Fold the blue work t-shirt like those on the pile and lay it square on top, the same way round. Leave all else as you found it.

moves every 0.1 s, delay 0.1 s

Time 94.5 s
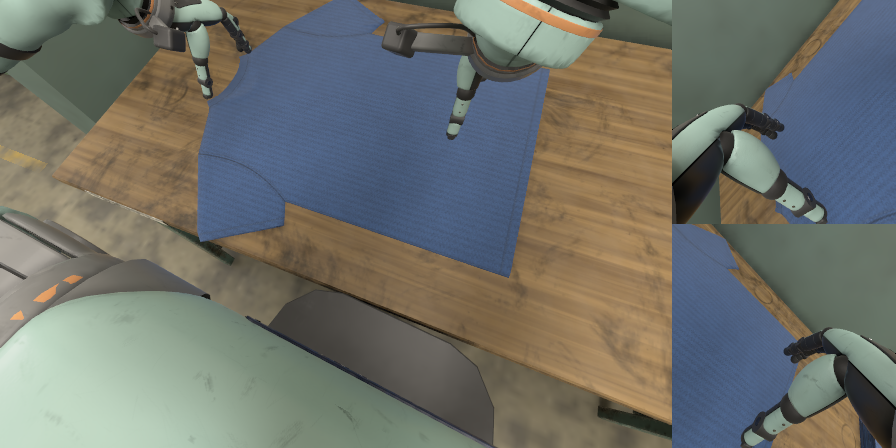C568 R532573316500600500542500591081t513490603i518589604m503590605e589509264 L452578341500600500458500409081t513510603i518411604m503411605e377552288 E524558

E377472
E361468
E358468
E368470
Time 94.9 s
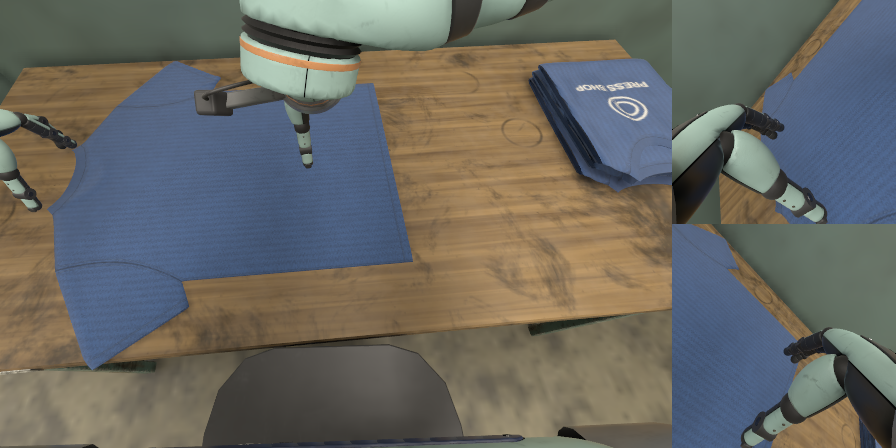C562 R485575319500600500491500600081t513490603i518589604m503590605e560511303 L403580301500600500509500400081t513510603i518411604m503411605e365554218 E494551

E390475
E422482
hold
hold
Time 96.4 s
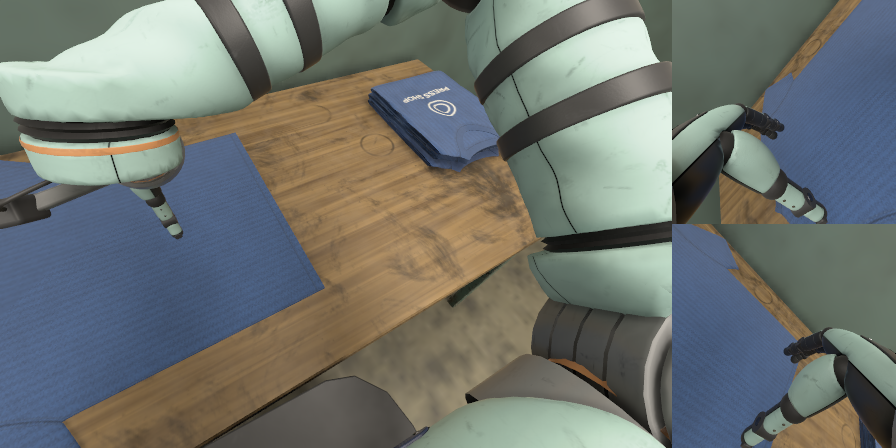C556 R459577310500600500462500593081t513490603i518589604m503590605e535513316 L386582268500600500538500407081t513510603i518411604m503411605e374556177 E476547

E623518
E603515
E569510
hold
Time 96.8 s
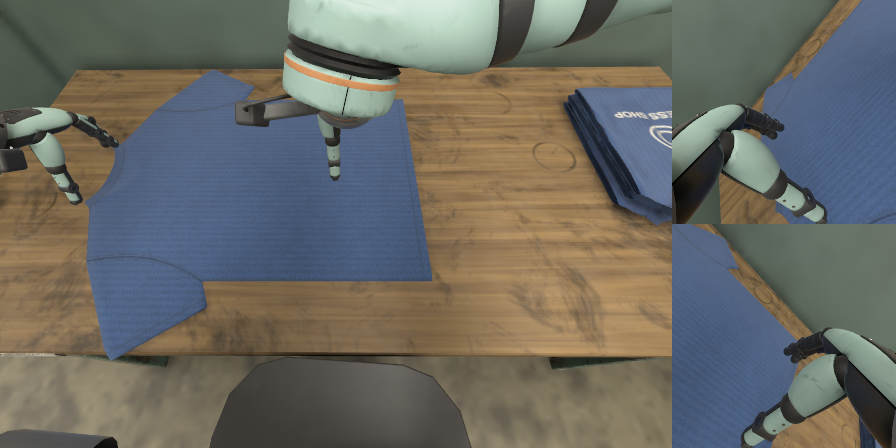C561 R506575320500600500514500599081t513490603i518589604m503590605e575511287 L422580320500600500486500401081t513510603i518411604m503411605e365554248 E507551

hold
hold
hold
hold
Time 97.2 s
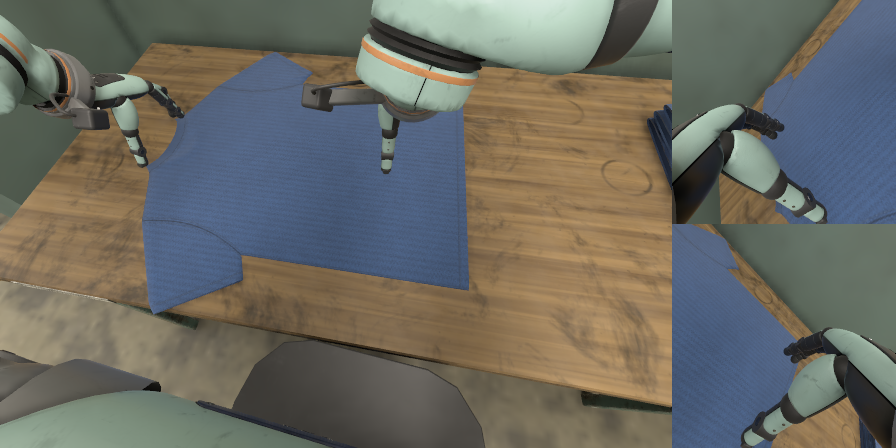C562 R517574318500600500526500597081t513490603i518589604m503590605e581511278 L433580330500600500474500403081t513510603i518411604m503411605e369554264 E514552

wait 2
B495501500
B482505500
B468509501
B458512501
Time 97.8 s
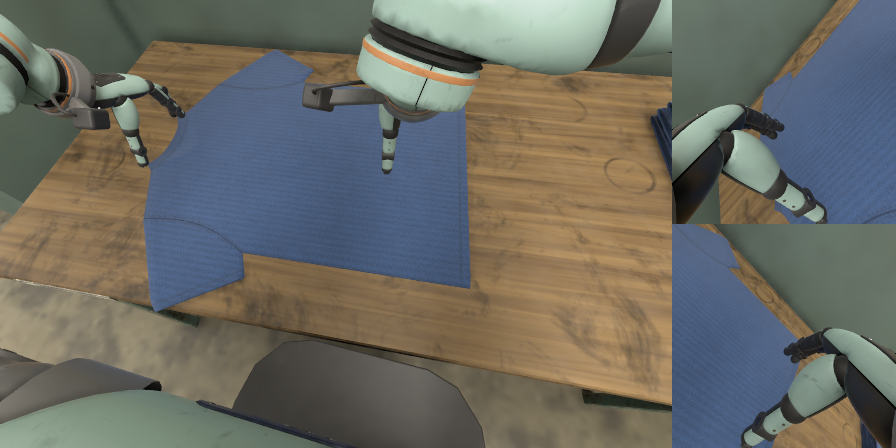C563 R516575317500600499526501597081t513490603i518589604m503590605e578510273 L433580328500600499474499403081t513510603i518411604m503411605e366554259 E514552

B457512501
B464510501
B477506500
hold
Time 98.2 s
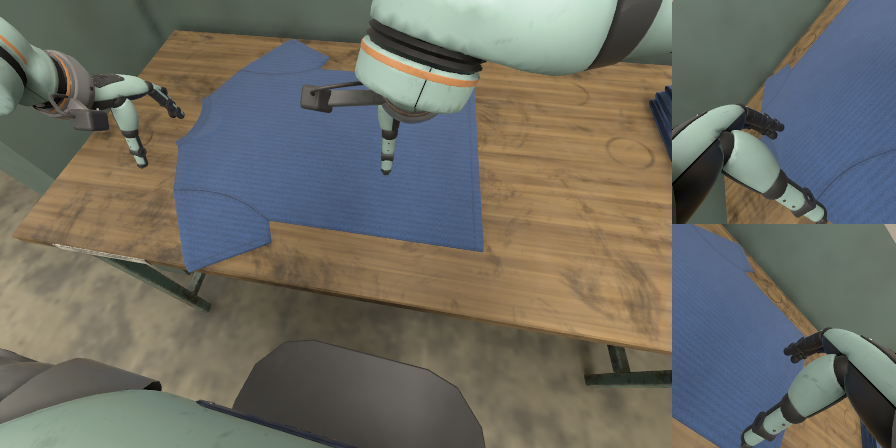C562 R517574319501600501526499597081t513490603i518589604m503590605e583512280 L434580331501600500474501403081t513510603i518411604m503411605e371554267 E514552

L506501508
hold
hold
hold
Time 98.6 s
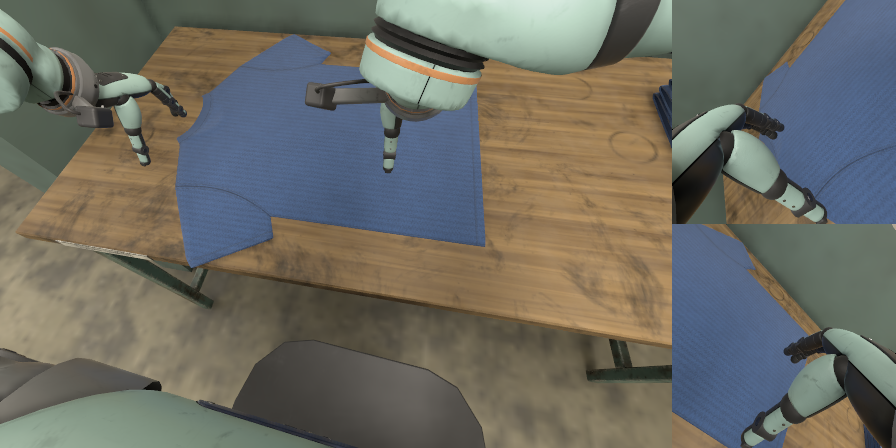C562 R517575318500600499526501597081t513490603i518589604m503590605e581511277 L434580330500600499474499403081t513510603i518411604m503411605e368553264 E514552

hold
hold
hold
R506501500500498500500 L502501498500501500500t500499500
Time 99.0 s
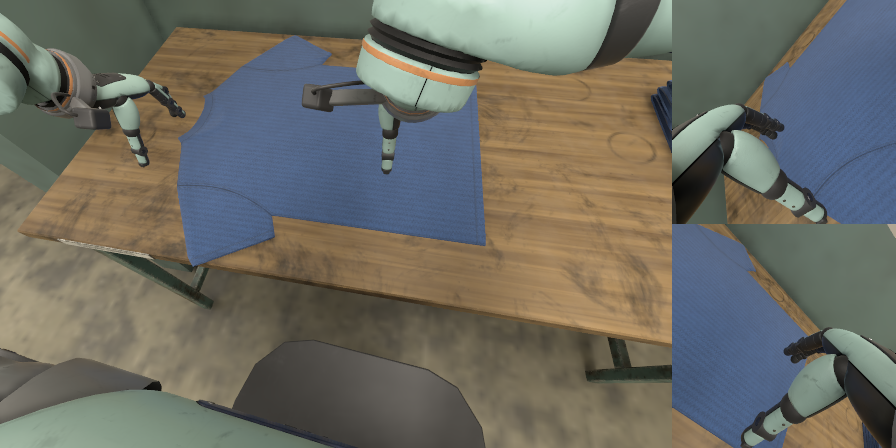C562 R517574318500600500526500597081t513490603i518589604m503590605e582511278 L434580330500600500474500403081t513510603i518411604m503411605e369554265 E514552

R509501498500496500500t500502501i500498501m500497500 L502503494500502500500t500498501i500502501m500502500
R513501497500494500500t500506502i500496501m500498500 L502506490500503500500t500494501i500504501
R517503497500492500500t500502501i500498501 L503508488500504500500t500497501i500502501m500503500
R521507498500491500500t500504501i500495501m500497500 L503511488500504500500t500496501m500501500
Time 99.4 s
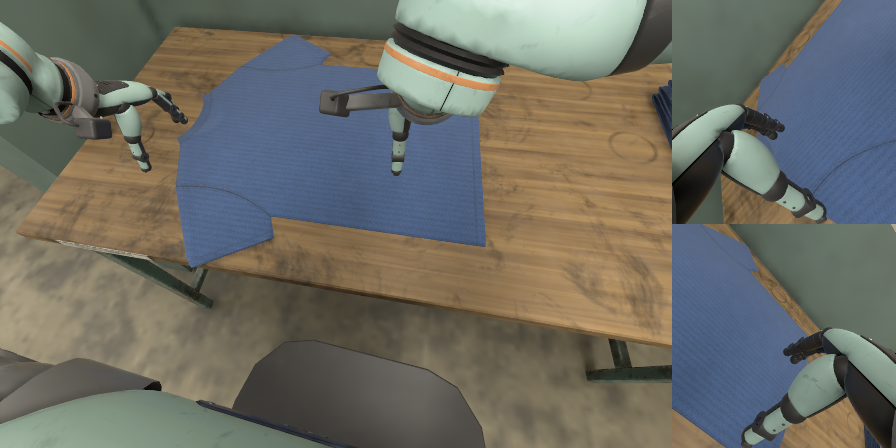C562 R520575318500600500520500598081t513491604i518587605m503588605e586512276 L434582328500600500471500404081t513508604i518413605m503412605e369556263 E514552

R524510498500489500500t500512502i500491502m500494500 L504513487500505500500i500503500m500503500
R526512498500487500500t500504500i500496500m500495500 L504516486500506501500t500497501i500502501m500501500
R527515498500486500500t500502500m500499500 L504518485500507501500t500489502i500507502m500504501
R528519497500486500500t500510500i500495500m500497500 L503519485500507500500t500497500i500503500m500504500
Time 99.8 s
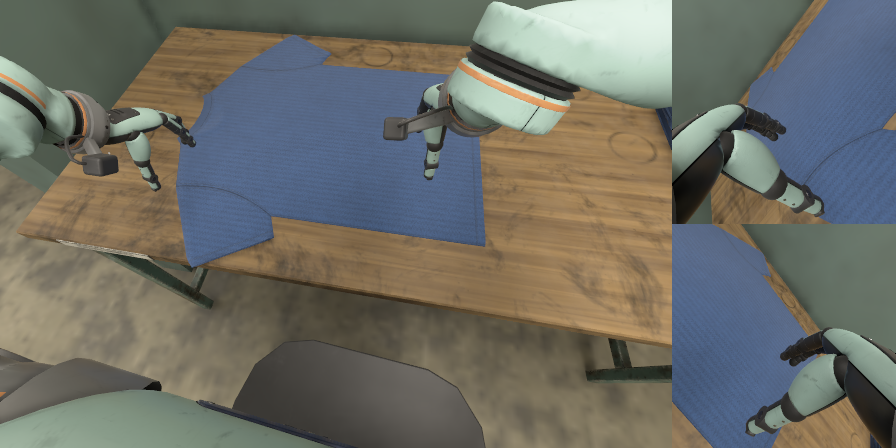C562 R531581317500600500501500600069t513500606i518580606m503583605e602518269 L435590322500600500463500407077t513504605i518416606m503414605e368566257 E514552

R528522496500485501500t500500499i500499499m500495500 L503521486500507500500t500499499i500503500m500505500e504526486
R527524496500484501500t500501499i500497500 L503523487500508500500t500502499i500505499e506528485
R526527497500484500500t500499499i500498499m500495500 L503523488500508500500t500500499i500504498m500505500
R524528496500484500500t500503500i500496500m500495500 L502523490500507501500t500498500i500503498m500505500
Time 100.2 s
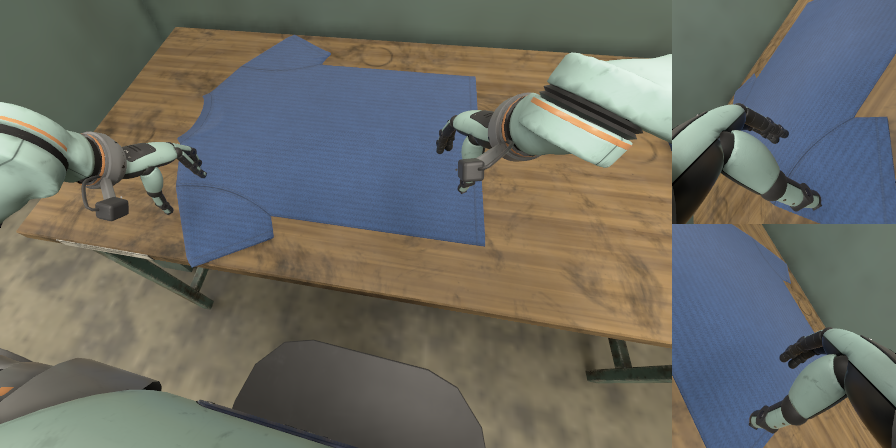C562 R542590316500600500480500598063t513502605i518578606m503579605e611525262 L436599317500600500454500411068t513501605i518422607m504419605e370575252 E514552

R523528496500485500500t500505500i500496500m500495500 L501523492500505501500t500497500i500498499m500505500
R521528495500487500500t500505500i500495500m500495500 L500522493t500497500i500500499
R518528495500489500500i500495500m500495500 L500521494t500499500i500502500m500501500
R515528495500494500500t500504500i500496500m500495500 L500520495t500489500i500510500m500504500e509518488
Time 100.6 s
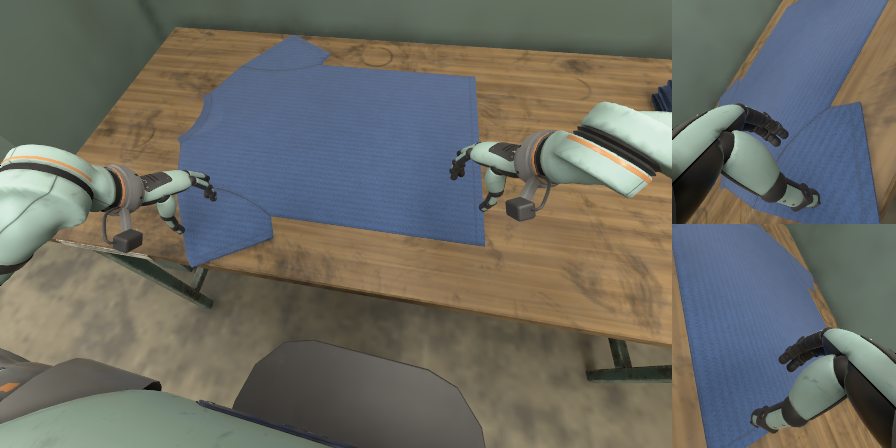C562 R553605314500600500456500590054t513506605i518572605m503573605e620534254 L436611313499600500447500415061t513498605i518424605m504424605e373585243 E514552

R513528496500498501500t500507500i500496500m500497500 L501518496t499500500i500501500m500501500e509517489
R510526497t501518498i500489499m500495499 L500516496t500490500i500506500m500504500e507513491
R508522497t500501500i500499500m500499500 L500513497t500503499i500496500m500499500e506510493
R506517497 L500510498
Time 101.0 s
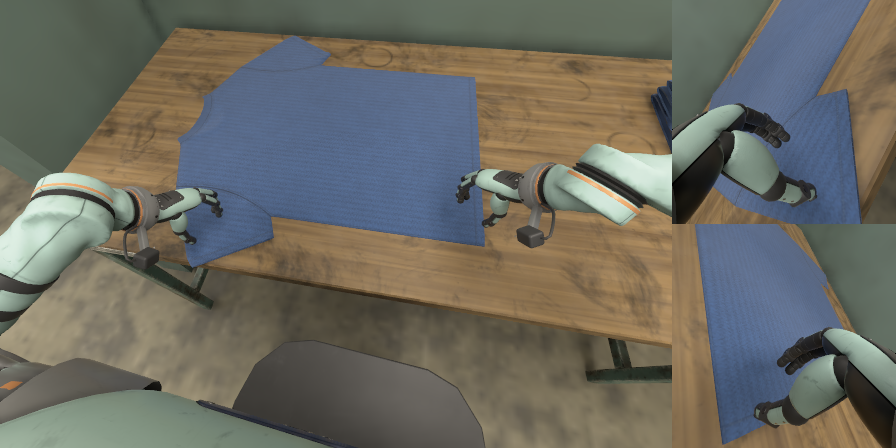C562 R557616313499600500453500588042t513513605i518567605m504569605e622540252 L436618312499600500447500415053t513493605i518429605m504426605e375590240 E514552

R504512498 L500506499
R502506499 L500503499t500503500i500498500
R501501499t500498500
hold
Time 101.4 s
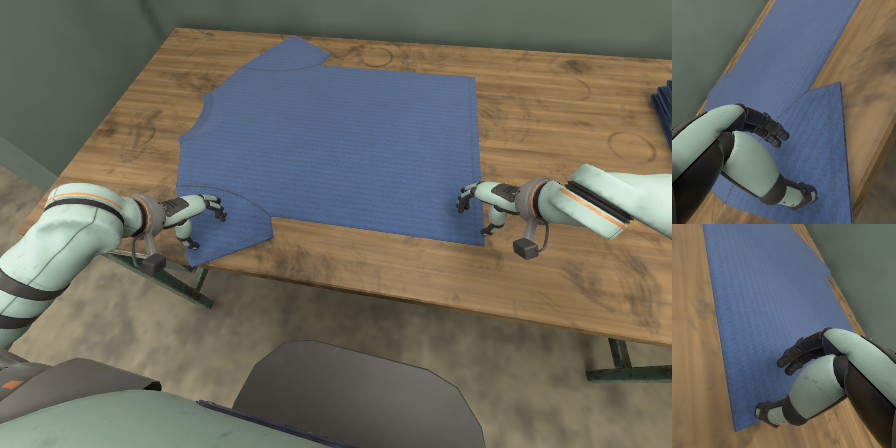C562 R559622313499600500453500588045t513511605i518568605m503568605e622544252 L437622312499600500447500415057t513496604i518426606m504426605e377593238 E514552

R500498499
hold
hold
R500498499 L500497498
R500497498
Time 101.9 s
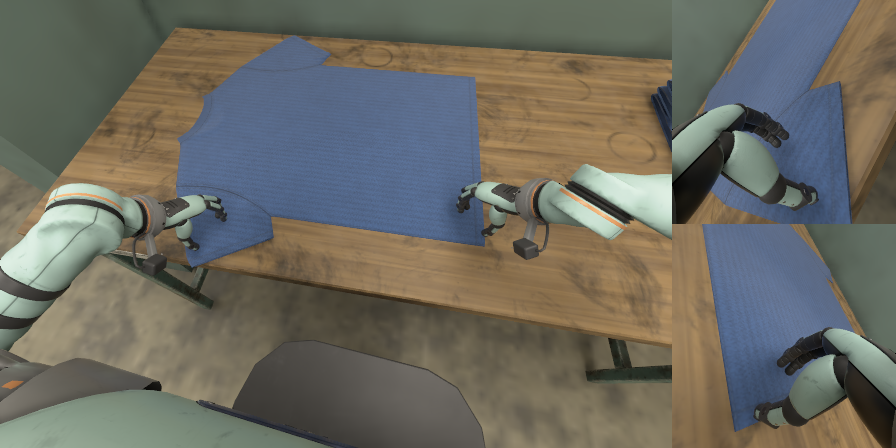C562 R559622313499600500453500588046t513510605i518568605m503568605e622543252 L437622312499600500447500415058t513496605i518426606m504426605e377593238 E514552

hold
hold
hold
R499501499 L499501499
R499504499 L499504499500501499500
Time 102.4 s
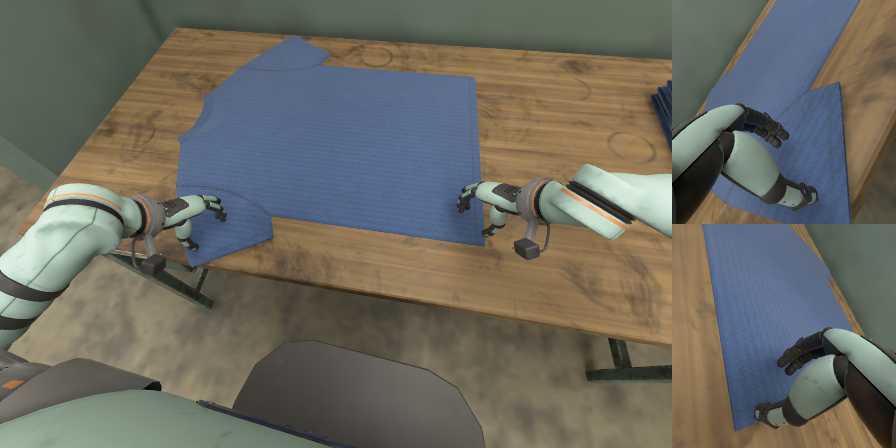C562 R559622312499600500453500588046t513510605i518568605m503568605e622543252 L437622312499600500447500415058t513496605i518426606m504426605e377592238 E514552

R499506499 L499506498
R499507499501500499500 L499507498
R500507499 L499507499
R500505499 L499505499
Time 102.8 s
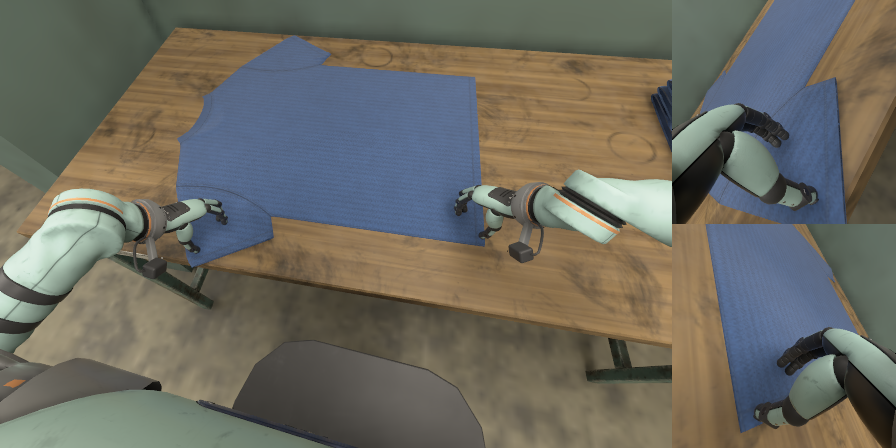C562 R559625312500600500453500588046t513510605i518568605m503568605e622546253 L436625311500600500446500416058t513496605i518426606m504426605e378594235 E514552

R499502499 L499502499
L500500499
hold
hold
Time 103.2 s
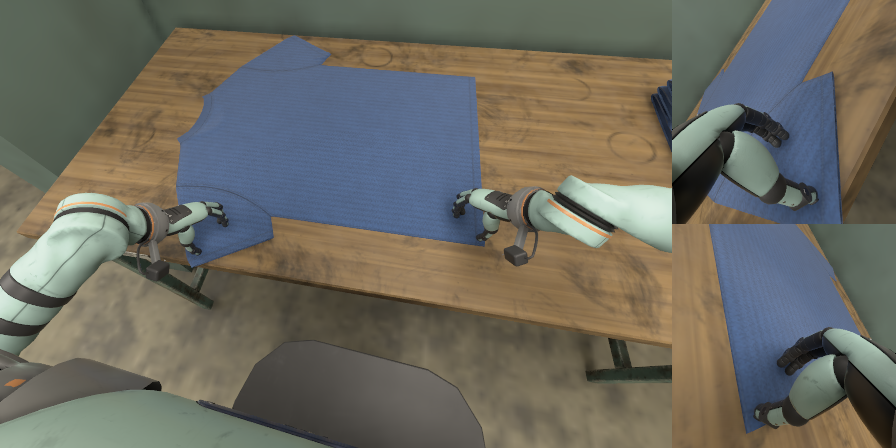C562 R559627312500600500453500588046t513510605i518568605m503568605e622547253 L436627311500600500446500416058t513496605i518426606m504426605e378594235 E514552

R501499499
R501500499 L500499499
R500501499 L500500499
R500501499 L500501499
R500501499 L500501499
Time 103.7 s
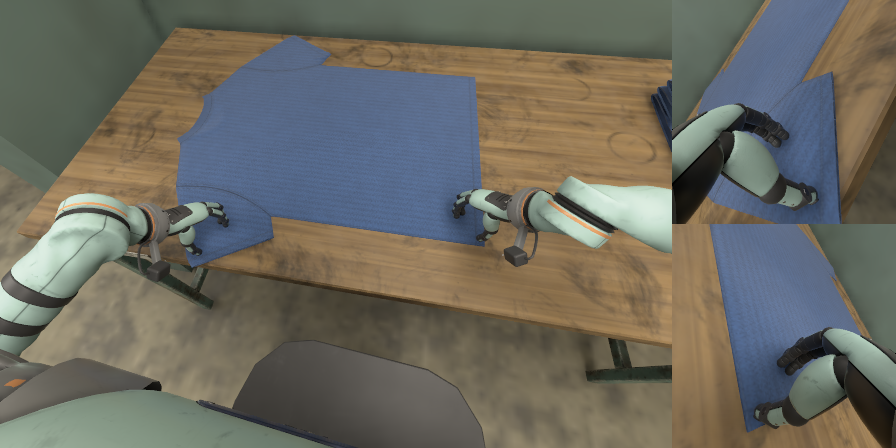C562 R559627312500600500453500588046t513510605i518568605m503568605e622548253 L436627311500600500446500416058t513496605i518426606m504426605e378595235 E514552

R500501499 L500501499
R500501499 L500501499
R500501499 L500501499
R500501499 L500501499
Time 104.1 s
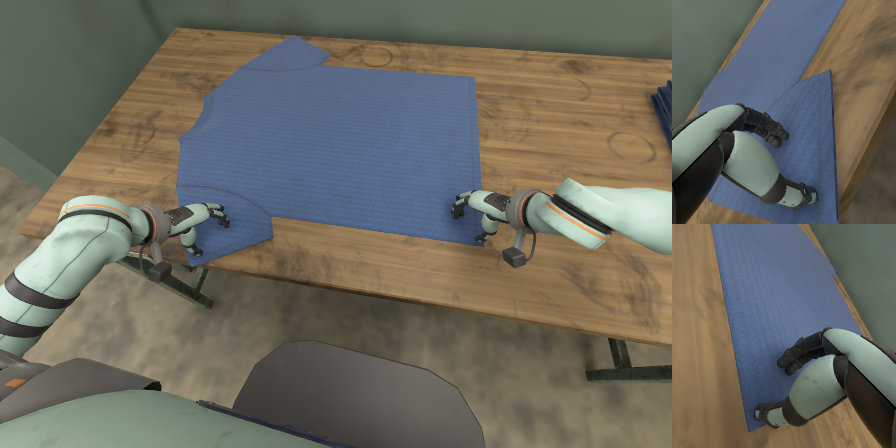C562 R559628313500600500453500588046t513510605i518568605m503568605e622548253 L436628311500600500446500416058t513496605i518426606m504425605e379595234 E514552

Rm500501500
Rt500502500i500498500m500498500 L500501500t500497500i500502500m500503500
R500501500t501508500i500495500 L501501501t500493500i500504500m500502500
R499501501t501517497i500489498m500494499 L501501501t501480499i500512500m500506500
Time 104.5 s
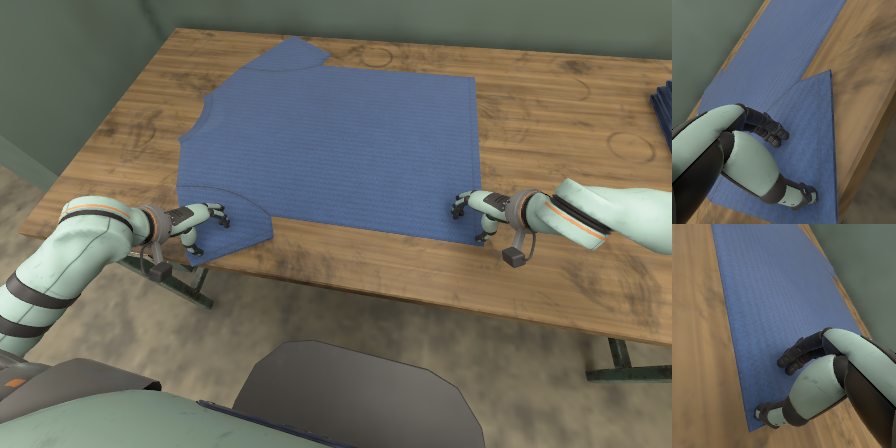C562 R559628313500600501453500588045t512510605i518568605m503568605e622548254 L436628312500600500446501416057t513496605i518426605m504426605e379595235 E514552

R499501501t502528493i500482496m500491498 L501501502t502469495i500520498m500511499
R499501501t503531490i499479495m500488498 L501501502t503467492i500522496m500513498
R499501501t502521493m500490498 L502501502t502475492i499520495m500514498
R499500501t501508498i500492499m500492500 Lt501488496m500510499
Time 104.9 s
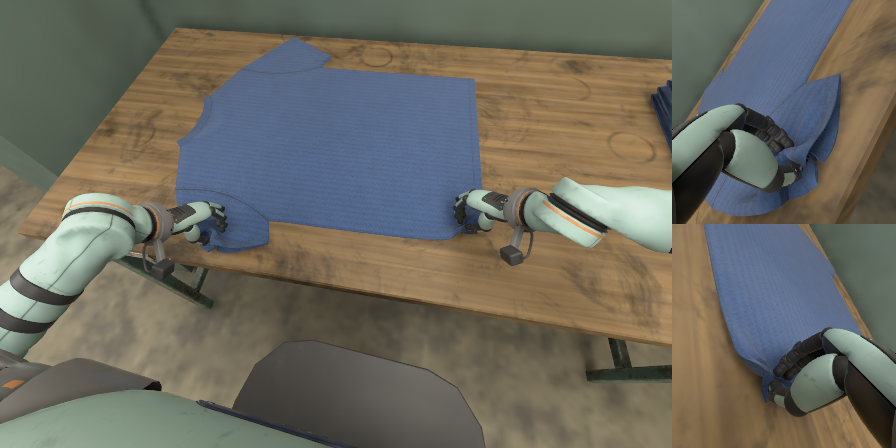C562 R558629313500600500453500588003t514538598i517550602m504558603e621549254 L436628313500600500446500416011t515465600i518445603m504438603e379595236 E514552

R499499501t500498502i500497500m500496501 L501500501t499502501i500503500m500504500
R499500501t500497502i500498500 L501500502t499512504i501496502m500499502
R499501501t499494503i500501501m500500501 L502500502t498519505i501492502m500495502
R499501501t499491504i500504502m500502502 L502500502t498515505i500493503m500498503
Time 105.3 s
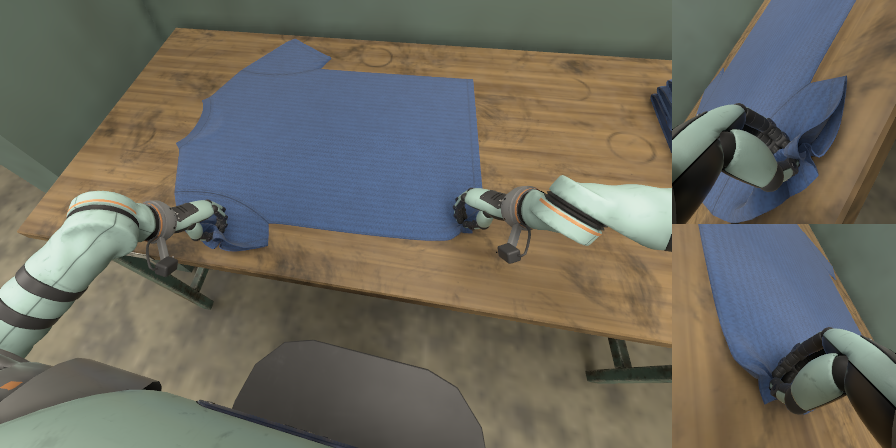C562 R558629315500600501453500588001t514536600i517548603m504552603e621549255 L437629314500600500447500415012t514470602i518447603m504444604e380596238 E514552

R499501501t499488504i501507503 L501501502i500494502
R499501502t499492503i501504502m500501502 L501502502t500502501i500498501
R499502502t499499501m500501501 L501503502t500495499i500501500m500501500
R499503501t500508498i500497499m500498499 L501502503t502483495i500509497m500504498
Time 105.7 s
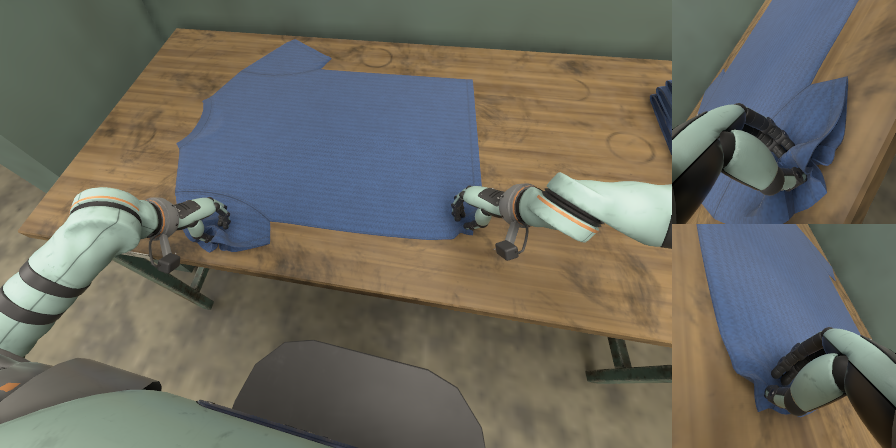C562 R557628316500600501453500588010t513529603i518551604m504553605e620549256 L438628315500600500446500416021t513478604i518444605m504444605e380597239 E514552

R499503502t502518493i499490496m500495498 L502502503t503472490i499516495m500507497
R499502502t503526488i499485494m500492497 L502501503t504472487i499517493m500508497
R499500501t503521489i499487494 L501500502t502480490m500507498
R499500500i499488495m500495498 L501500502i500513495
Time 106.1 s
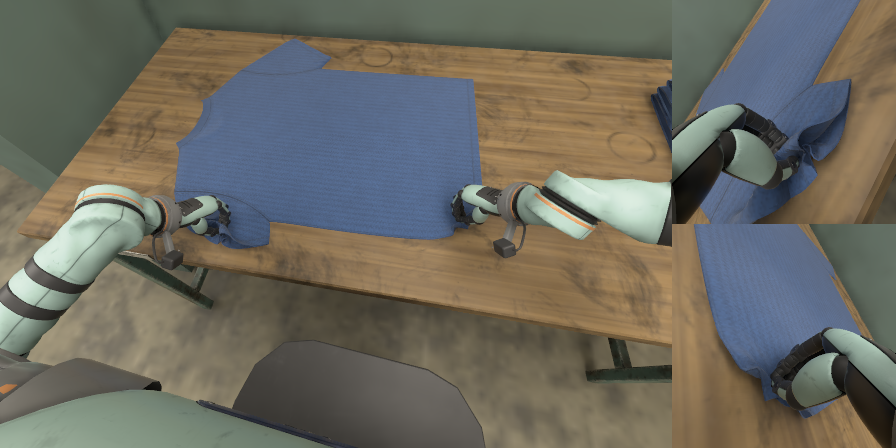C562 R557629316500600500453500588000t513542599i517545603m504547602e620549256 L439629316500600500446500416001t513464601i517451603m504450603e380597240 E514552

R499500501t504514492i499487494m500495498 L502500502t503480490i500514495
R499500502 Lt503480489i500515494m500506498
Rt505515492i502485494 L501501501t503479489i500516494
R500499499t502493505i504501502m500500503 L500499500m500506498
